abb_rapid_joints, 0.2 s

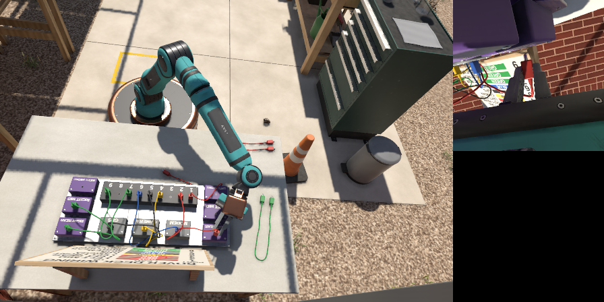R joints -44 29 80 -80 62 103, 877 524 926, 88 -35 -31, 37 93 0, 16. Camera 1151 457 1889, -53 4 -85, -15 98 14
MoveAbsJ [-44.2,29.0,80.2,-79.5,62.0,103.1], vmax, fine, tool0;
g_MoveTo 15.7;

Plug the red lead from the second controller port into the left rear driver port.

MoveAbsJ [-44.3,29.0,81.0,-79.9,62.0,103.9], vmax, fine, tool0;
g_MoveTo 0.0;
